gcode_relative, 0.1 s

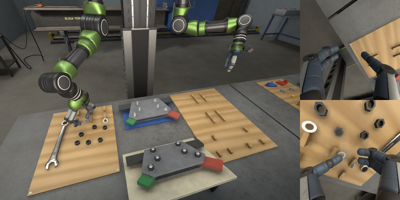R 454 -401 29, 9 -11 -99, 65 -74 14, 32, tips 0 -25 129, 12 24 131, -12 24 130. L 349 451 164, -1 0 -100, 83 -56 0, 55, tips 0 37 146, 12 -35 146, -12 -36 146. Base. Camera 969 -243 537, -74 24 -63, 28 96 4

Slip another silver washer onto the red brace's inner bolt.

T1 G91 G1 X-0.3 Y0.0 Z0.8 A0.1 B0.2 C-4.2 S31.7
T2 G91 G1 X0.0 Y0.0 Z0.0 A0.0 B0.0 C0.0 S55.5
